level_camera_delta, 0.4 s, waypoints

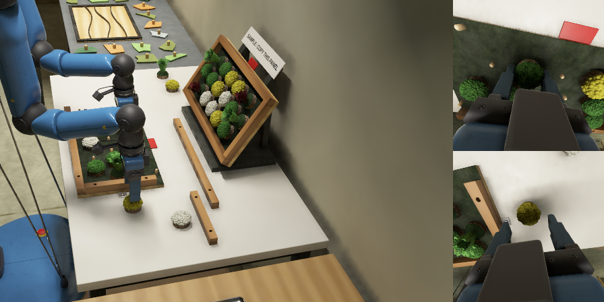R -189 954 1220, 0 100 0, 31 0 -95, 72. L -269 990 1602, 0 100 0, 31 0 -95, 52. Base. Camera 1027, 4 55 83, 100 -8 0

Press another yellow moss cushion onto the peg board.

R500532498 L500505500500500500487 B500500500
